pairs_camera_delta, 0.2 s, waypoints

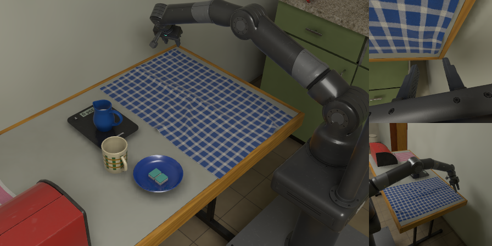R -53 -349 1920, 17 30 94, -93 -27 25, 46. Camera 1077, 5 -75 -66

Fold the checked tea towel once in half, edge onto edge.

position x=+3 y=+4 z=+11 rotation rx=-0.5 ry=-0.1 rz=+0.1
